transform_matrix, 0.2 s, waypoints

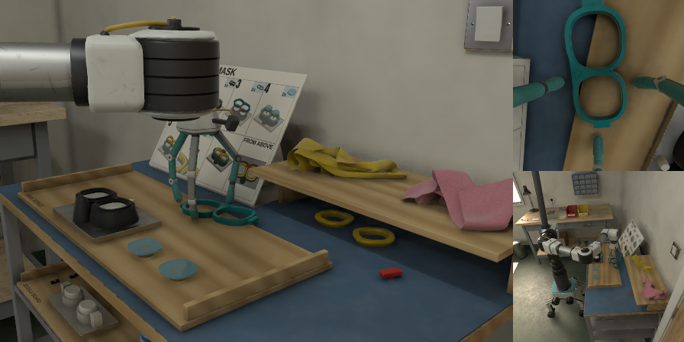R 621 -92 27, 1 1 -100, -97 26 -1, 106, tips 0 -59 200, 52 30 199, -52 30 199. Base. Camera 89 -921 380, 60 75 -28, 78 -63 1
matrix: -0.255 -0.967 0.008 0.621 -0.967 0.255 0.005 -0.092 -0.007 -0.006 -1.000 0.027; gripper: 0.106; thumb: 0.000 -0.059 0.200; index: 0.052 0.030 0.199; middle: -0.052 0.030 0.199
base: 0.000 0.000 0.000

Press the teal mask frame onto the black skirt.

matrix: -0.255 -0.967 0.008 0.621 -0.967 0.255 0.005 -0.092 -0.007 -0.006 -1.000 0.026; gripper: 0.107; index: 0.051 0.030 0.199
